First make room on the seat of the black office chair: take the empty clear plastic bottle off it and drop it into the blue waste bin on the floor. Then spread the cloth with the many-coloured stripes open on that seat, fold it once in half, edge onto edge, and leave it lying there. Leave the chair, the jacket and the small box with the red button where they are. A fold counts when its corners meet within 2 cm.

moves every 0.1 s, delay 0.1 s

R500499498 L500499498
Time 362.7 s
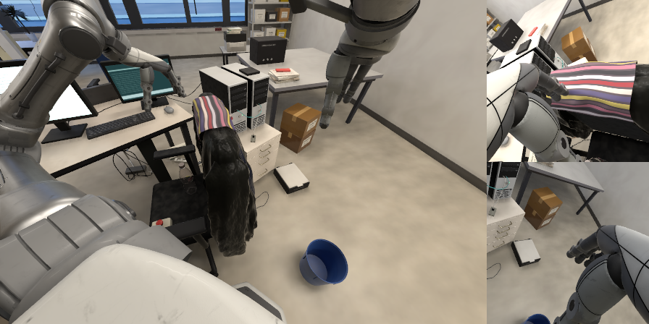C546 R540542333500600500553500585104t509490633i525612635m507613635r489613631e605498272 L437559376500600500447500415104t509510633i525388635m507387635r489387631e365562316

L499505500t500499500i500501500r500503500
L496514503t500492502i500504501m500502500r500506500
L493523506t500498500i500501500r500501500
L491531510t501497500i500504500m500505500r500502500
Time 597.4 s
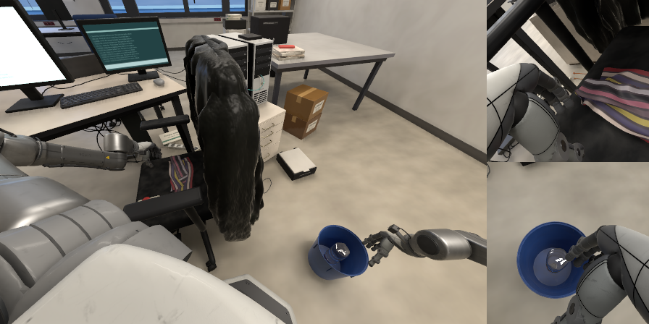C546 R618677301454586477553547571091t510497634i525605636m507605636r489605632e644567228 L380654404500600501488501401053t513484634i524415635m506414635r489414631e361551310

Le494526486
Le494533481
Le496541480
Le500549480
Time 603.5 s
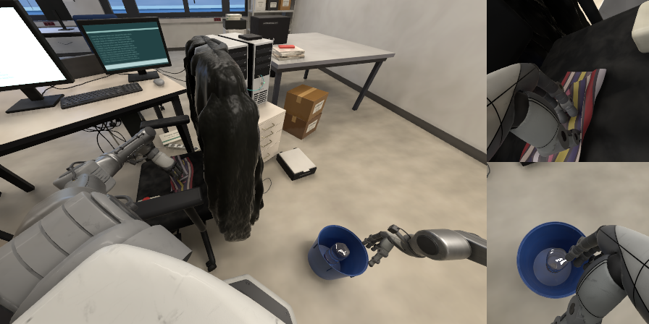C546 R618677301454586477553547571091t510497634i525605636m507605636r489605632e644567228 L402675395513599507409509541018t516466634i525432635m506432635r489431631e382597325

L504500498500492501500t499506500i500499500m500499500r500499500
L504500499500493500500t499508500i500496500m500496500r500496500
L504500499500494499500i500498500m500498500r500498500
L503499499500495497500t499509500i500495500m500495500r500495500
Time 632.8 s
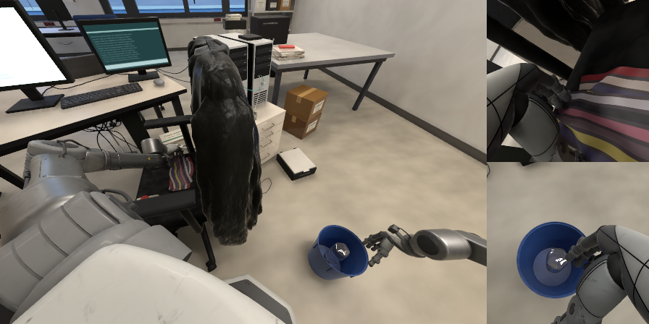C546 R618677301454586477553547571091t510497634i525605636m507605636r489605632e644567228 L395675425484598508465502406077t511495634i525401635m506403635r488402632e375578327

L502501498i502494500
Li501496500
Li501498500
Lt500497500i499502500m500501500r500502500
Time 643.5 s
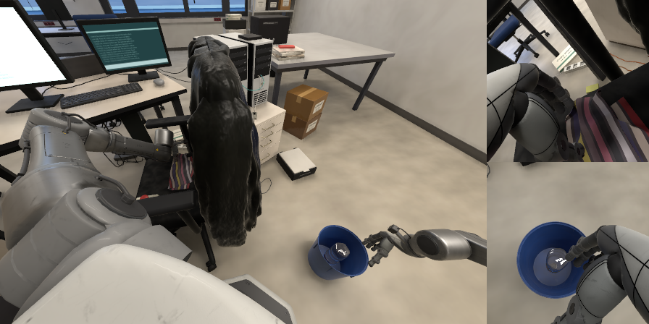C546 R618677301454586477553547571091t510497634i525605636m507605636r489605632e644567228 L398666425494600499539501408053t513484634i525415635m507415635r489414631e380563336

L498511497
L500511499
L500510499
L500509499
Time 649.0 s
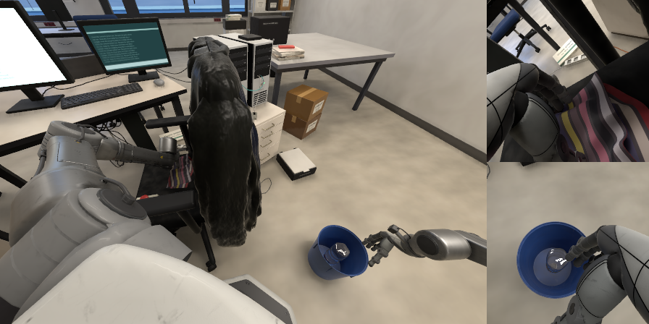C546 R618677301454586477553547571091t510497634i525605636m507605636r489605632e644567229 L397676424492600498541501409078t510499633i525405635m506406635r489404631e382572338

Lt499505500i500484499m500484500r500490500
Lt500497502i500481497m500483499r500491500
Lt500499500i501480494m500481496r500490498
Lt500503498i501486494m500480495r500491497
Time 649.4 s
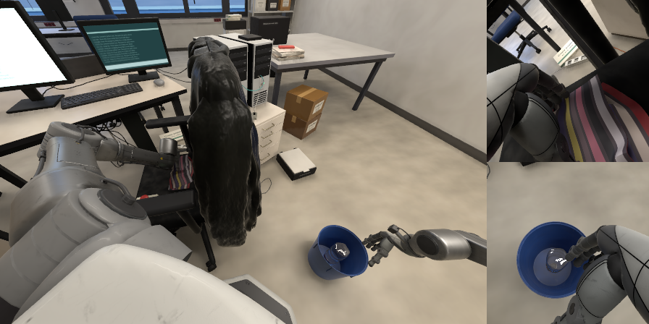C546 R618677301454586477553547571091t510497634i525605636m507605636r489605632e644567229 L397676424492600499540502409104t508513632i524388635m506393635r489391632e381572337

L499504499i500499499m500483495
Lt500502499i500505502m500501500
Li500506502m500508502
Lm500509502
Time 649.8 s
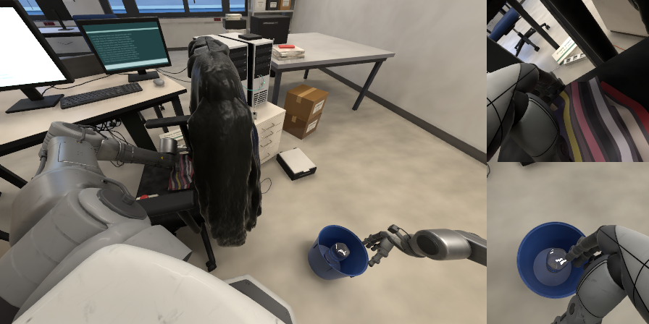C546 R618677301454586477553547571091t510497634i525605636m507605636r489605632e644567228 L397677423492600497541500409104t508515630i525380631m506373630r489382629e382572337

Li500503501m500506502
L500500498m500505502
L500494498i500502501m500505502
L500486499i500501500m500505501
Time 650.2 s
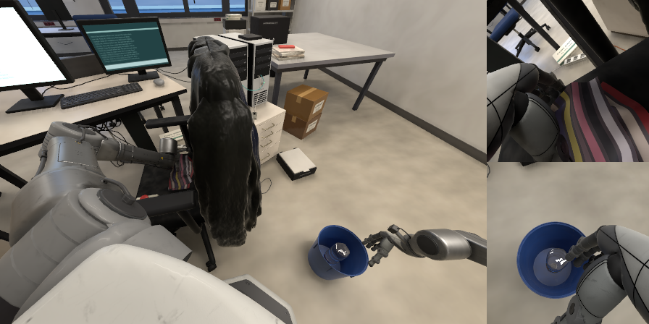C546 R618677301454586477553547571091t510497634i525605636m507605636r489605632e644567228 L397677423492600497541501409104t508516630i525383632m506380632r489382629e382572337

L501480500500501500500t500499500m500501500
L502478499t500498501i500500501m500501501r500501501
L507481493t501495503i500502502m500503502r500505503
L513485487500501500500t501494503i500505503m500505502r500506502
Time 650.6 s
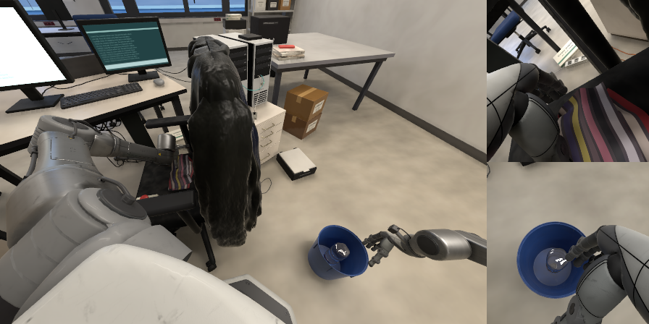C546 R618677301454586477553547571091t510497634i525605636m507605636r489605632e644567228 L398671423492600497540501408104t508515630i525384632m506384633r489382629e380566336

L519491479501503499500t501492502i500508502m500507501r500508501
L526496472501503499500t501491501i500507501m500506500r500506500
L530498468500503499500t501492501i500506500m500507500r500507500
L532498466500504499500t501496500i501505498m500508500r500508500e497496497
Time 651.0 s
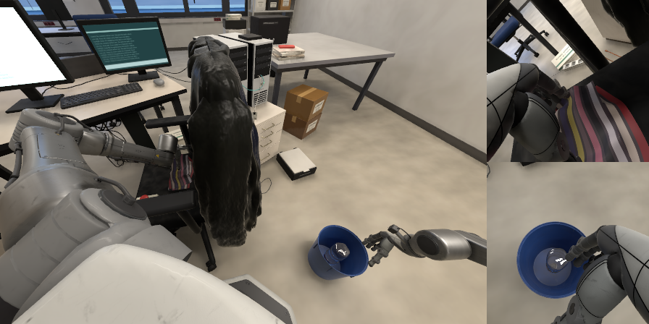C546 R618677301454586477553547571091t510497634i525605636m507605636r489605632e644567228 L406666415492600499537502407096t509505634i524395637m506392635r489391631e377562334

L530498468500504499500t501496500m500510500r500510500e498497498
L526499471500503499500t501494500i500505499m500510500r500510500e500501500
L521500477500502499500t501491500i500507500m500510500r500510500
L516499483500502499500t502490500i500509500m500510500r500510500
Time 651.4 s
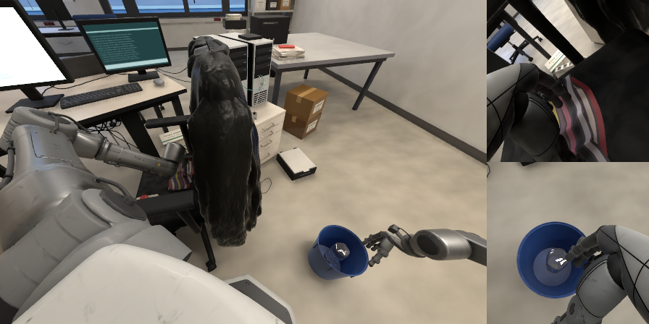C546 R618677301454586477553547571091t510497634i525605636m507605636r489605632e644567228 L419665401493600500532502405080t511498634i525401635m506404635r489403631e376560333

L509499490t502489500i500510500m500506500r500505500
Lt502490500i500505500m500505500r500505500
Lt501496500i500505500m500504500r500505500
Lt500497500i500505500
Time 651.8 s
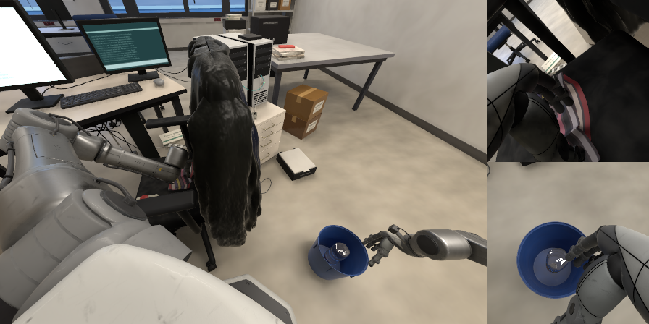C546 R618677301454586477553547571091t510497634i525605636m507605636r489605632e644567228 L423665397494600500531502405056t513485634i525412635m506413635r489412631e376561332

Lt500497500i500503500
Lt500499500m500499500r500499500
L500502501500502502500t500501500i500499500
L501506502500504503500i500498500r500498500
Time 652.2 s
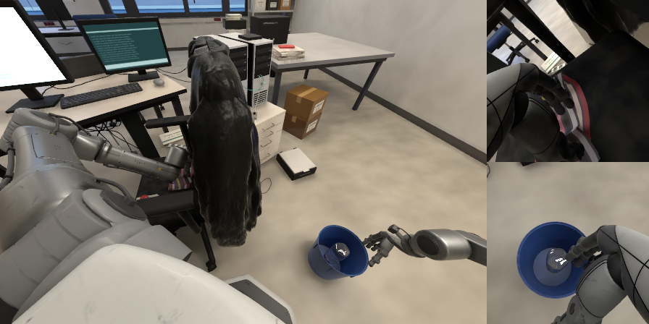C546 R618677301454586477553547571091t510497634i525605636m507605636r489605632e644567228 L423665397494600500531502405050t513482634i525416635m506416635r489416631e376561332

L501509502500505503500t500502500m500498500r500498500
L501510502501505503500
L501510501501503502500
L500511500
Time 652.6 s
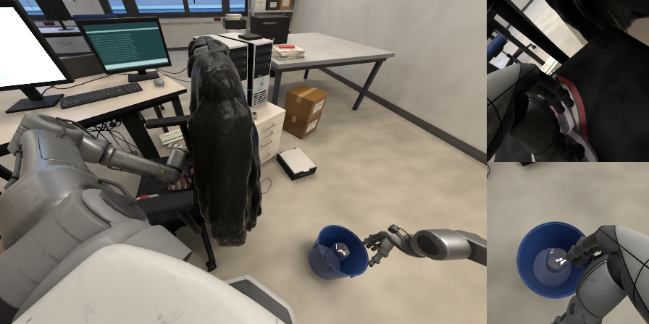C546 R618677301454586477553547571091t510497634i525605636m507605636r489605632e644567228 L423669398490599501524503403054t513484634i525414635m506414635r489414631e377564333

L500511499
L500510499
L500506499
hold
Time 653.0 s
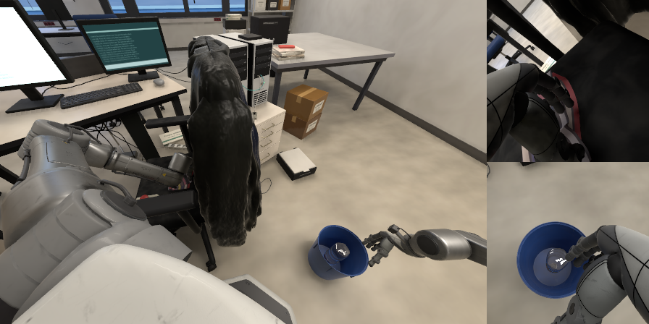C546 R618677301454586477553547571091t510497634i525605636m507605636r489605632e644567228 L423674398489599501523504403054t513484634i525414635m506413635r489414631e378569333

hold
hold
L500499500500501501500
L500501500501502501500
L500502499501502500500
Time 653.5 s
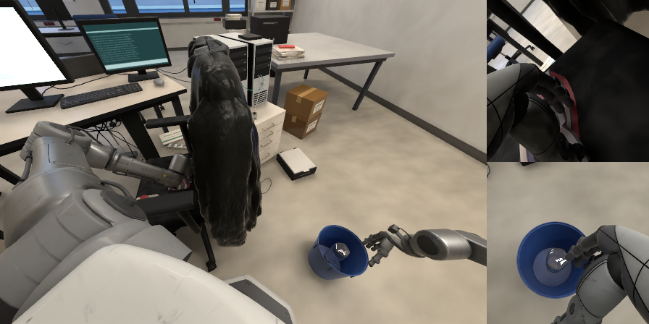C546 R618677301454586477553547571091t510497634i525605636m507605636r489605632e644567228 L423675398489599501523504403054t513484634i525414635m506413635r489414631e378570333

L500502499
L500503499
L500504499t500501500i500499500m500499500r500499500
L500504497t499503500i500497500m500497500r500497500
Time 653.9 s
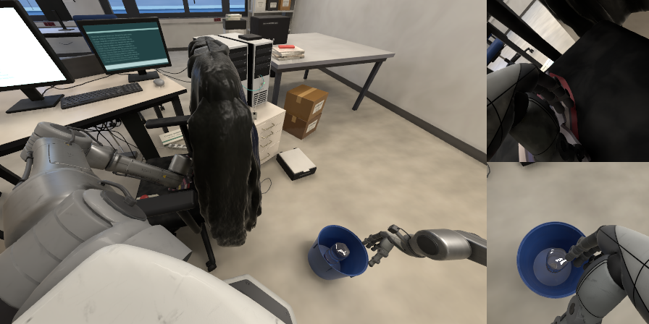C546 R618677301454586477553547571091t510497634i525605636m507605636r489605632e644567228 L423675399489599502521504402055t513485634i525414635m506413635r489414631e378570333

L500504496500501500500t500502500i500498500m500499500r500499500
L500503495t499507501i500496500m500497500r500496500
L500503494500501500500t499506501i500499500m501500500r500499500
L500503494t498511501i500497500m500497500r500496500
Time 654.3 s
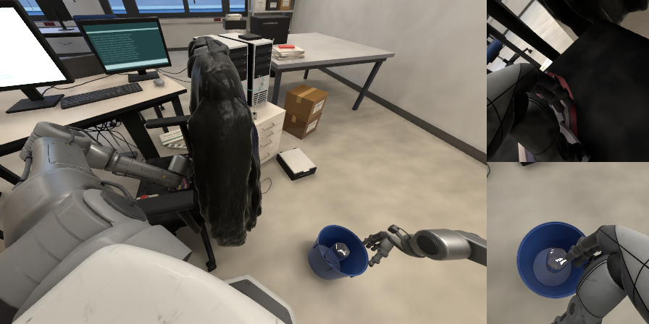C546 R618677301454586477553547571091t510497634i525605636m507605636r489605632e644567228 L423675398489599501520504402056t513483634i525411635m506411635r489411631e377570333

L500503494500501500500t499509500i500501500m501500500r500500501
L500503494t498513500i500497500m500497500r500497500
L499503494501501500500t498510499i500499500m500499500r500501500
L499503494t498513499i500496500m500496500r500497500
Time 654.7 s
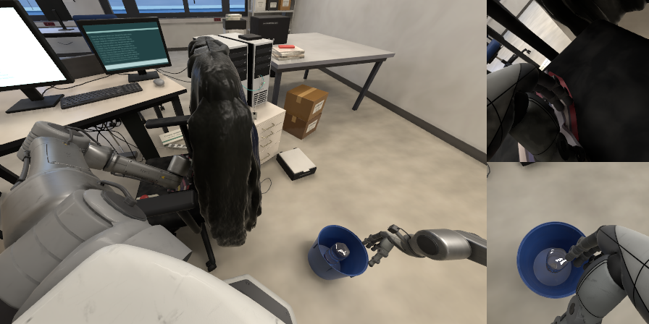C546 R618677301454586477553547571091t510497634i525605636m507605636r489605632e644567228 L424675396489599501519503402064t512489634i525409635m507409635r489408631e377569333

L500503494500501500500t498510499i500499500m500498500r500498500
L500503495t498512499i500496500m500496500r500495500
L500503495t498513499i500493500m500493500r500493500
Lt498516498i500490500m500491500r500491500
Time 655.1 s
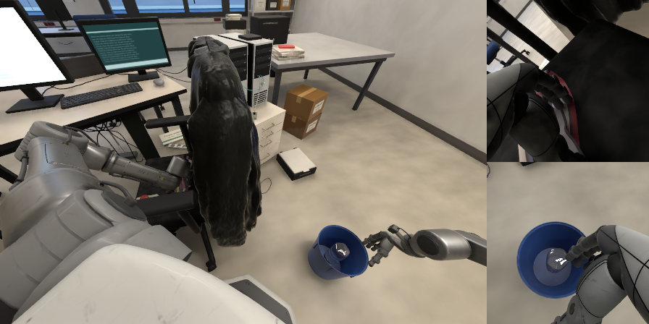C546 R618677301454586477553547571091t510497634i525605636m507605636r489605632e644567228 L424676395489599501517503402077t511498634i525405635m507405635r489404631e376569332

L500502497t498513498i500490500m500493500r500493500
Li500491500
Lt500503499i500494499
Lt499496501i500504501m500503500r500502500
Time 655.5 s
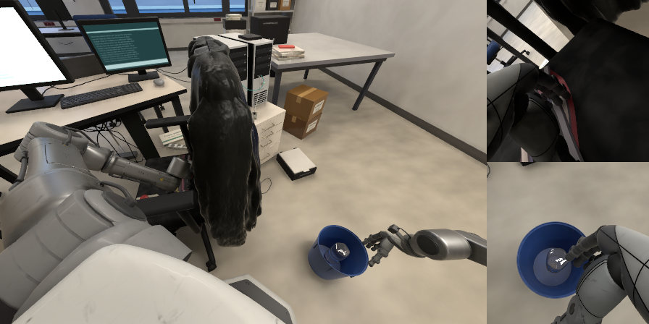C546 R618677301454586477553547571091t510497634i525605636m507605636r489605632e644567228 L424676394489599502517503402098t509511632i525395636m507397635r489396631e376569332

Lt500480503i499515501m500507500r500506500
Lt500465503i499522501m500511500
Lt501465504i499522499m500512499r500505500
Lt500477501i500513498m500509499r500506500
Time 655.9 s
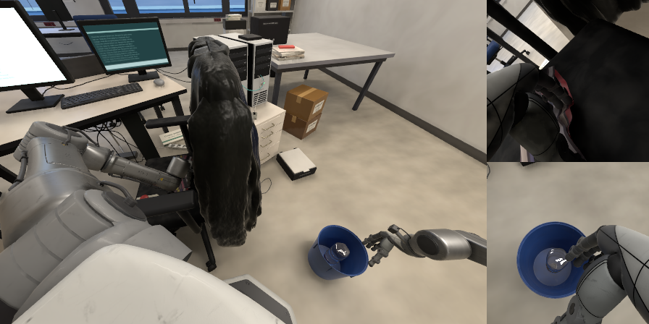C546 R618677301454586477553547571091t510497634i525605636m507605636r489605632e644567229 L424675394489599501517503402072t511497635i524411637m507407635r489401631e376569332

Lt500488499m500507500r500509500
Lt499496498i501497500m500503500r500510500
Lt499498498r500509500
Lt500497499i500498500m500502500r500508500
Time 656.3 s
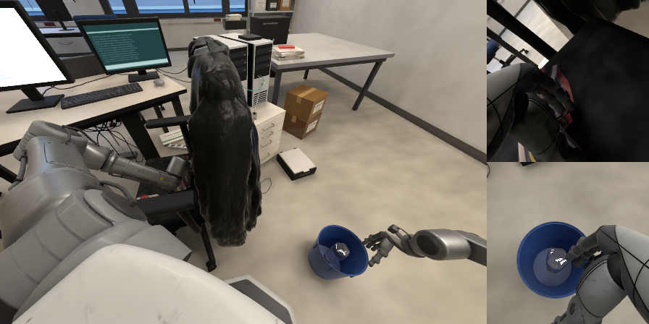C546 R618677301454586477553547571091t510497634i525605636m507605636r489605632e644567229 L424675394489599500517502402060t511492635i524419635m507414635r489411631e376568332

Lt500496500m500503500r500507500
Lt500496500i500501500m500503500r500506500
Lt500497500
Li501500500
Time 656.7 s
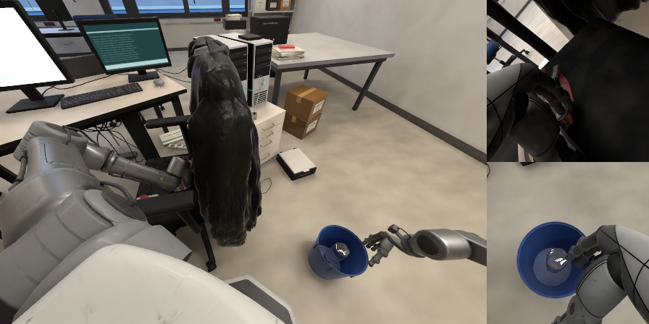C546 R618677301454586477553547571091t510497634i525605636m507605636r489605632e644567228 L424675394489599501517503402061t511494634i524418635m507417635r489421631e376569332

Lr500501500
Lm500501500
L500499500500500500500t500497500
hold
Lt500498500i500501500m500502500r500501500
Lt500498500
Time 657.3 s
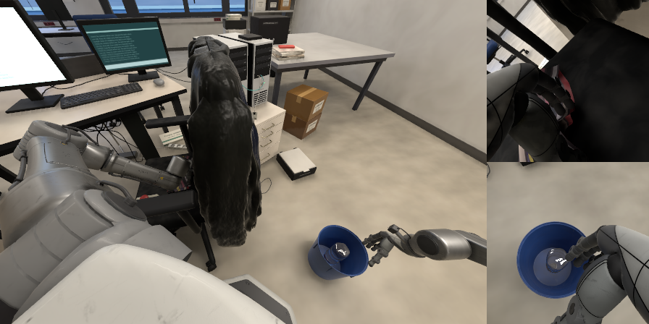C546 R618677301454586477553547571091t510497634i525605636m507605636r489605632e644567228 L424675394489599500517502402059t512492634i525418635m507418635r489422631e376568332

L500500499r500501500
L500501499t500499500i500499501m500499501r500499500
L500502498t499504501i500490502m500489502r500488501
L499503498t498511500i500479501m500479501r500477501
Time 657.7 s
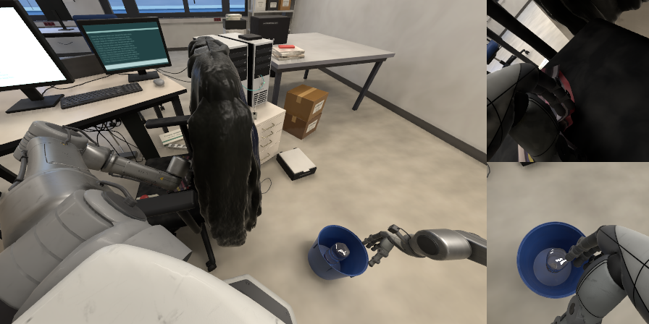C546 R618677301454586477553547571091t510497634i525605636m507605636r489605632e644567228 L424675394489599501517503402058t512492634i525418635m507418635r489422632e376569332

L499504498t498513500i500475500m500476500r500475499
L499504498500501500500t498512499i500478498m500485499r500482499
Lt499510498i500486497
L499503497t499509498i500498499r500496500
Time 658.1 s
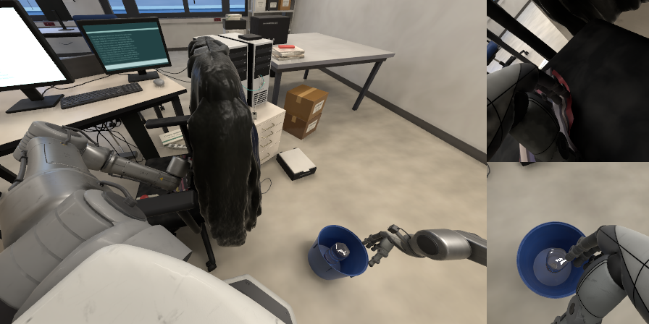C546 R618677301454586477553547571091t510497634i525605636m507605636r489605632e644567228 L424676394489599501516503401094t510502635i525391635m507393636r489394632e376569332

Lt499508498i500503500
L499502497i500504501
L499502497500500499500
Lt500503499
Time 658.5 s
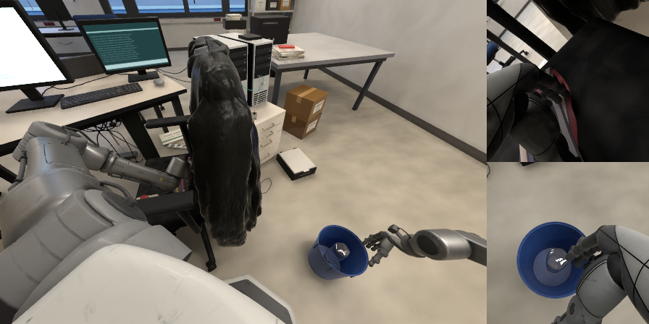C546 R618677301454586477553547571091t510497634i525605636m507605636r489605632e644567228 L424676394489599501516503401100t509508633i525392635m507392636r489392632e376569332

Lt500502499
Lt500501500
L500502498500500500500t500499500m499500499
L500498498t500499501
L499490498t500498501m499500500
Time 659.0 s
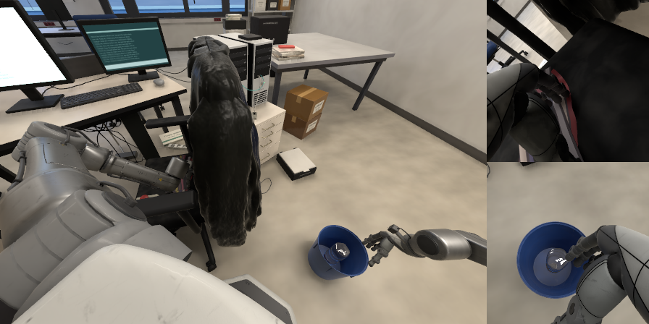C546 R618677301454586477553547571091t510497634i525605636m507605636r489605632e644567228 L424676394489599501516503401101t509509633i525391635m507392635r489392632e376569332

L499482499
L498477500500501500500t500497500
L494478499500503500500t500497500i500503500m501504500r500502500
L488479499499507500500t501496500i500504500r500504500
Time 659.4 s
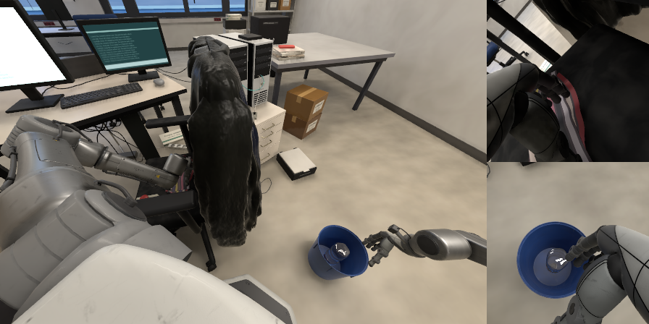C546 R618677301454586477553547571091t510497634i525605636m507605636r489605632e644567228 L423670393489599501516503401098t509507634i525392635m506392635r489392632e375563331

L481481500499509500500t501496500i500505500m500505500
L477481500499511500500t501496500i500505500m500505500r500504500
L477483500498511500500t501496500i500505500m500505500r500504500
L481486500499509499500t501496500i500505500m500505500r500504500
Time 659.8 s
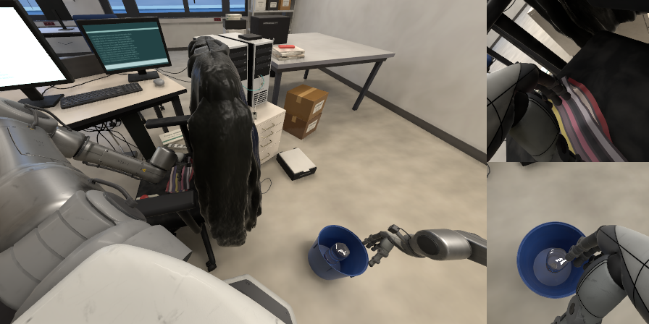C546 R618677301454586477553547571091t510497634i525605636m507605636r489605632e644567228 L417662393489599501505501400088t510502634i525398635m506397635r489395632e372550327

L487491500499506499500t501496500r500504500
L494495499t500498500i500501500m500501500r500504500
L498498499500501500500t500490500i500506500m500503500
Lt500498500i500501500m500501500
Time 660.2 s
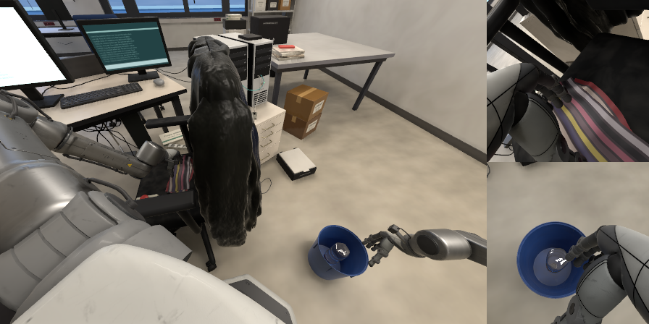C546 R618677301454586477553547571091t510497634i525605636m507605636r489605632e644567228 L410657394490599500493499400077t511496634i525403635m506403635r489401632e371543325

Li500499500
L503501500501498501500t499504500i500496500m500498500r500499500
L510507500501495502500
L517513499501491503500t500503500i500497500m500497500r500498500
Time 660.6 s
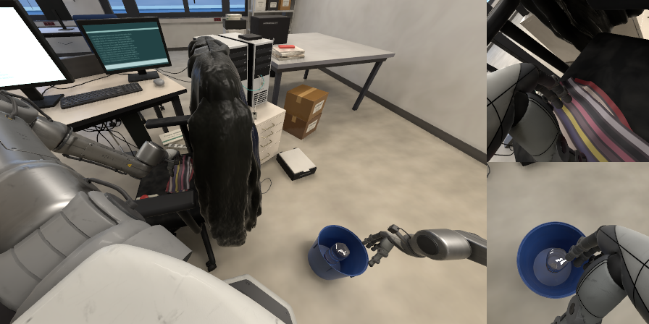C546 R618677301454586477553547571091t510497634i525605636m507605636r489605632e644567228 L410658394489599501493500400074t511494634i525404635m506403635r489402632e371544325

L523517499502489504500r500498500
L524518499502489505500t499503500i500497500m500497500r500497500
L522517499502490505500e514535516
L516515499501492504500e512528512
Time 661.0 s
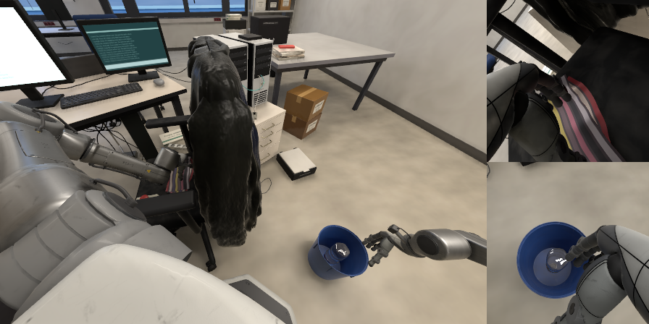C546 R618677301454586477553547571091t510497634i525605636m507605636r489605632e644567228 L418664394485599501506502400080t511497634i525401636m506401635r489400632e373557330

L510514499501495502500
L505514499
L502513499
L500510499
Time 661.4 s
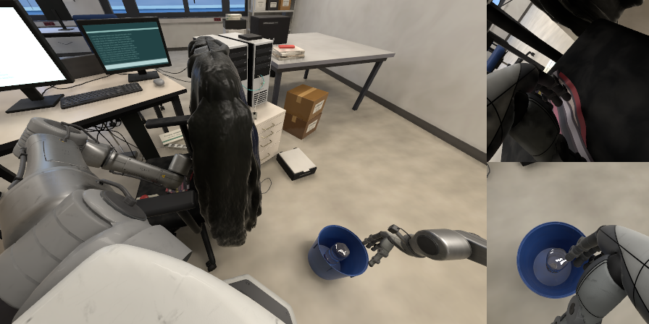C546 R618677301454586477553547571091t510497634i525605636m507605636r489605632e644567228 L423672394481598500516504401083t511499634i525399636m506399635r489399632e377568333

hold
L500500499
hold
hold
L500501499500499500500
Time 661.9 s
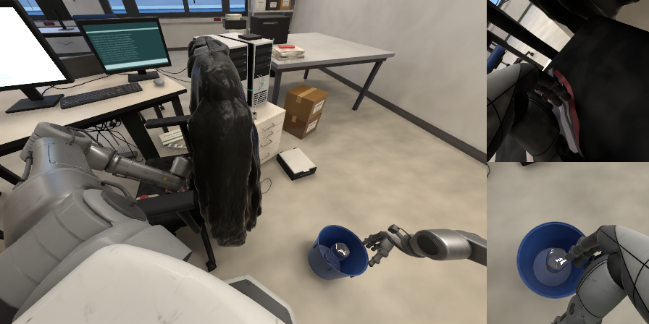C546 R618677301454586477553547571091t510497634i525605636m507605636r489605632e644567228 L424675394481598501516504401083t511499634i525399636m506399635r489399632e377570333

L500503499
L500503499
L500502499
L500503499
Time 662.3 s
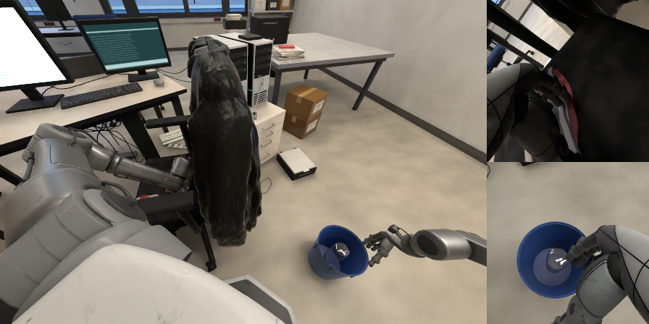C546 R618677301454586477553547571091t510497634i525605636m507605636r489605632e644567228 L424676394480598500517503402084t510499634i525399636m506399635r489399632e378571333

L500503499500500500500t500503500i500497500m500498500r500498500
Lt499503500i500496500m500497501r500497500
L499503499500501500500m500498500
Lt499507499i501494499m500496500r500496500
Lm500498500r500497500
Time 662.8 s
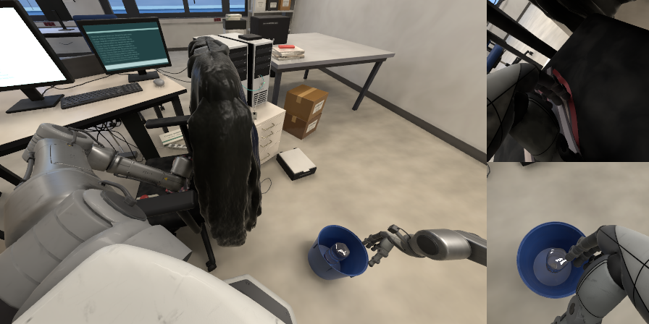C546 R618677301454586477553547571091t510497634i525605636m507605636r489605632e644567228 L424676394480598500516503401087t510500634i524397636m506397636r489396632e378571333

L499504499t499510499i501491499m500495500r500495500
Lt499509498i501492499
Lt499509498
hold
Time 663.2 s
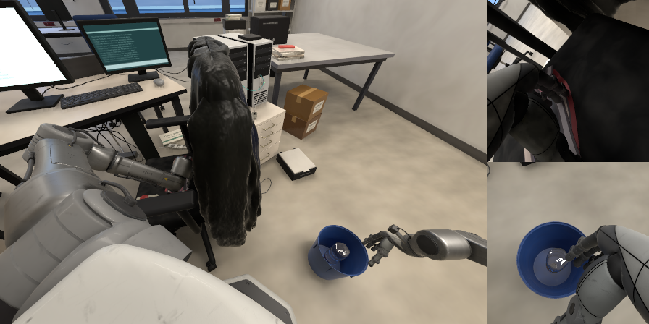C546 R618677301454586477553547571091t510497634i525605636m507605636r489605632e644567228 L423676394480598500516503401100t509507633i525390635m507391635r489390632e378571333

hold
L499501500t500501500
L499494499i500498500
L499485499t500499500
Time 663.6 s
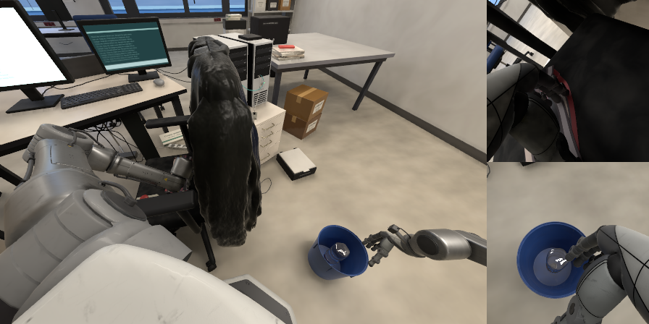C546 R618677301454586477553547571091t510497634i525605636m507605636r489605632e644567228 L423676394480598500516503401104t509511633i525389635m507391635r489390632e378571333

L498479500500501500500t500493502i499506502m500502500r500502500
L496477500499502499500t500483503i499513503m500505500r500505500
L490478499499505498500t500497501i500499500m500501500r500500499
L483479499499508497500t500499499i500498499m500502500r500501500
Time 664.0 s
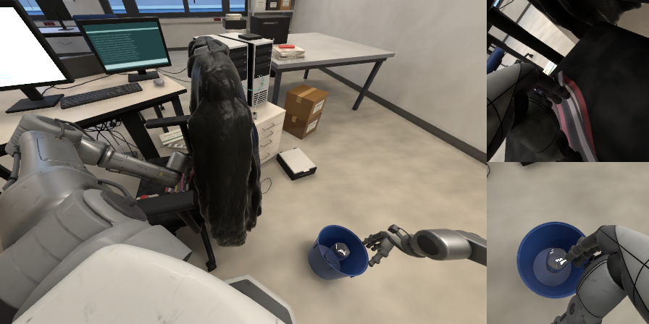C546 R618677301454586477553547571091t510497634i525605636m507605636r489605632e644567228 L422667394481598500513502401089t510500635i524396637m507394635r489394632e376564332

L478479499499510496500i500500499m500503500r500503500
L476480499499511495500i500503499m500505500r500505500
L479483499499510495500t500498499i501502498m500504500r500504500
L484487499499508497500t500497500i500500499m500501500
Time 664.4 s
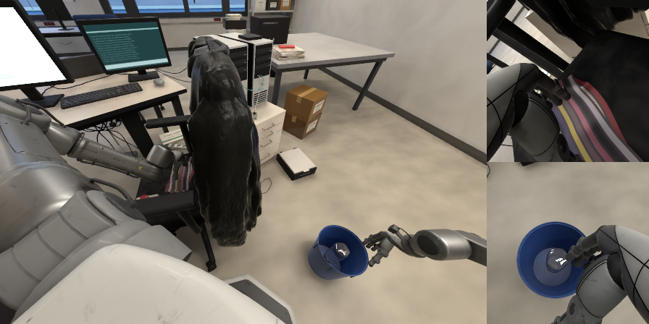C546 R618677301454586477553547571091t510497634i525605636m507605636r489605632e644567228 L413659394487599501498501400089t510502634i524397637m506398635r489397631e371549327

L491493499t501485501i500501501m500505500r500502500
Lt500498500i500501500m500501500r500501500
L500499499500500499500i500501499
Lm500498500
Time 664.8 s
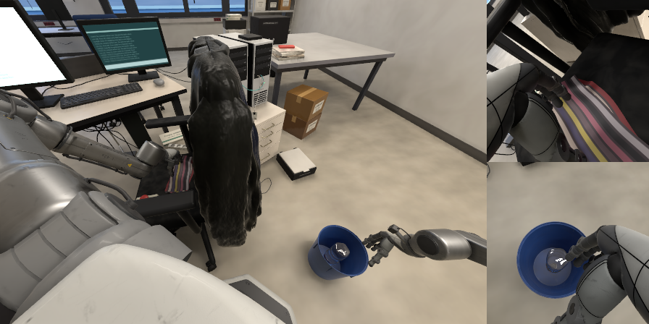C546 R618677301454586477553547571091t510497634i525605636m507605636r489605632e644567228 L410657394489599501493500400079t511495634i525398636m506401635r489399631e371543325

Li500501500
L499497500t500503500i500499500m500498500r500498500
L495490503500499501500t499504500i500498500m500496500r500497500
L491481505501498501500t500502500i500499500m500498500r500499500
